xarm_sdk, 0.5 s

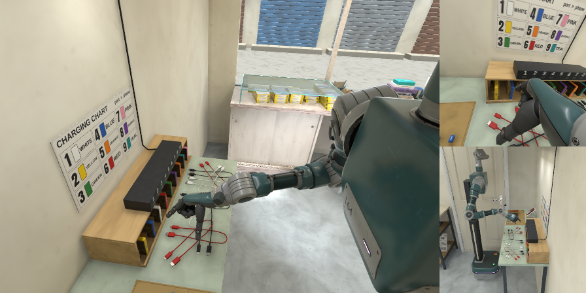R 443 -200 127, 36 39 -85, 88 -43 18, 72, tips 15 -12 123, 15 106 124, 6 44 75, -10 40 66, -21 39 60. Base. Camera 291 279 731, 9 -84 -54, -99 -12 3
arm.set_servo_cartesian([442.7, -199.6, 126.9, 168.2, -29.8, 69.7])
arm.set_gripper_position(637)
arm.move_thumb(15.1, -12.3, 123.0)
arm.move_index(15.4, 105.6, 123.8)
arm.move_middle(6.0, 43.8, 74.6)
arm.move_ring(-9.7, 39.8, 66.2)
arm.move_little(-21.5, 39.0, 59.9)
base.move(0.0, 0.0, 0.0)

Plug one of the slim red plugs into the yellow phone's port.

arm.set_servo_cartesian([409.3, -207.4, 98.8, 179.8, -31.1, 57.0])
arm.set_gripper_position(635)
arm.move_thumb(14.9, -11.9, 123.1)
arm.move_index(15.6, 105.6, 124.2)
arm.move_middle(6.0, 44.0, 74.7)
arm.move_ring(-9.8, 39.8, 66.1)
arm.move_little(-21.3, 39.0, 59.8)
base.move(-0.2, -0.2, 0.0)
